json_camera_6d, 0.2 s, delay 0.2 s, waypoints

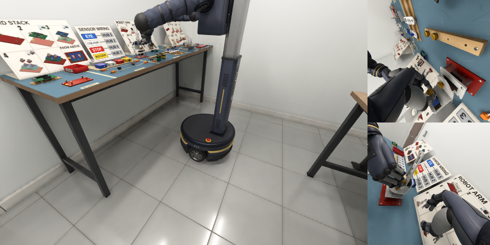R -348 -782 1421, -25 86 44, -86 1 -51, 33, tips 15 23 124, 24 71 125, 7 71 125, -10 40 66, -21 39 59. L -368 -676 1310, -85 13 51, -46 27 -84, 4, tips 17 -33 124, 17 -60 124, 6 -43 70, -10 -40 62, -21 -39 56. Base. Camera 1127, 2 -83 -55
{"right": {"position": [-0.348, -0.782, 1.421], "rotation": [0.444, 0.507, -0.739, -0.861, 0.013, -0.509], "gripper": 0.033, "thumb": [0.015, 0.023, 0.124], "index": [0.024, 0.071, 0.125], "middle": [0.007, 0.071, 0.125], "ring": [-0.010, 0.040, 0.066], "little": [-0.021, 0.039, 0.059]}, "left": {"position": [-0.368, -0.676, 1.310], "rotation": [0.252, 0.952, 0.172, -0.463, 0.274, -0.843], "gripper": 0.004, "thumb": [0.017, -0.033, 0.124], "index": [0.017, -0.060, 0.124], "middle": [0.006, -0.043, 0.070], "ring": [-0.010, -0.040, 0.062], "little": [-0.021, -0.039, 0.056]}, "base": [0.000, 0.000, 0.000]}

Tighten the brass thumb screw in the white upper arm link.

{"right": {"position": [-0.348, -0.783, 1.421], "rotation": [0.444, 0.508, -0.739, -0.861, 0.011, -0.509], "gripper": 0.033, "thumb": [0.015, 0.023, 0.124], "index": [0.024, 0.070, 0.125], "middle": [0.007, 0.071, 0.125], "ring": [-0.010, 0.040, 0.067], "little": [-0.021, 0.039, 0.059]}, "left": {"position": [-0.367, -0.677, 1.311], "rotation": [0.017, 0.920, -0.393, -0.283, -0.372, -0.884], "gripper": 0.000, "thumb": [0.017, -0.036, 0.123], "index": [0.016, -0.057, 0.123], "middle": [0.007, -0.043, 0.069], "ring": [-0.010, -0.040, 0.062], "little": [-0.020, -0.039, 0.055]}, "base": [0.000, 0.000, 0.000]}
